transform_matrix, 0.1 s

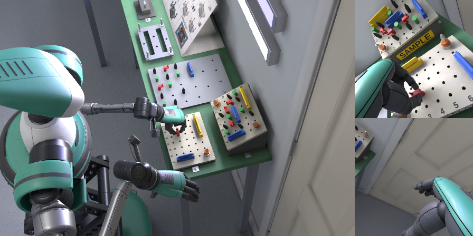R 350 -225 340, 0 0 -100, 100 0 0, 96, tips 15 -12 123, 21 106 124, 4 106 125, -13 107 122, -28 104 102. L 403 162 35, 7 0 -100, -99 -16 -7, 4, tips 15 -32 124, 16 -58 125, 7 -45 63, -10 -42 56, -22 -41 51. Base. Camera 336 -831 1652, 4 55 -84, 99 -14 -4
right matrix: 0.000 1.000 0.001 0.350 1.000 0.000 0.000 -0.225 0.000 0.001 -1.000 0.340; gripper: 0.096; thumb: 0.015 -0.012 0.123; index: 0.021 0.106 0.124; middle: 0.004 0.106 0.125; ring: -0.013 0.107 0.122; little: -0.028 0.104 0.102
left matrix: 0.156 -0.985 0.069 0.403 -0.988 -0.156 0.002 0.162 0.009 -0.069 -0.998 0.035; gripper: 0.004; thumb: 0.015 -0.032 0.124; index: 0.016 -0.058 0.125; middle: 0.007 -0.045 0.063; ring: -0.010 -0.042 0.056; little: -0.022 -0.041 0.051
base: 0.000 0.000 0.000

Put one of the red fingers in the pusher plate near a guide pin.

left matrix: 0.156 -0.985 0.069 0.403 -0.988 -0.156 0.002 0.163 0.009 -0.069 -0.998 0.052; gripper: 0.008; thumb: 0.015 -0.031 0.124; index: 0.015 -0.062 0.125; middle: 0.007 -0.045 0.065; ring: -0.010 -0.041 0.058; little: -0.021 -0.041 0.052
